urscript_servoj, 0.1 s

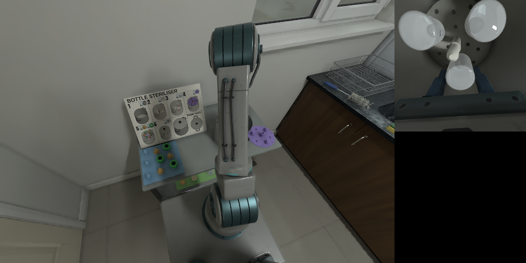R joints 10 33 -21 125 26 26 8, 419 -189 104, 0 0 -100, -86 -51 0, 51. Torso joints 557. Base. Head -18 52. Camera -5 127 781, 58 -19 -79, -31 -95 0
servoj([0.1706, 0.5790, -0.3689, 2.1784, 0.4604, 0.4570, 0.1379])
rq_move(138)
set_torso([0.557])
set_base([0.000, 0.000, 0.0000])
set_head([-0.3163, 0.9148])

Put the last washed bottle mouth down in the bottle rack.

rq_move(105)
set_base([0.000, 0.000, 0.0001])
set_head([-0.3174, 0.9145])
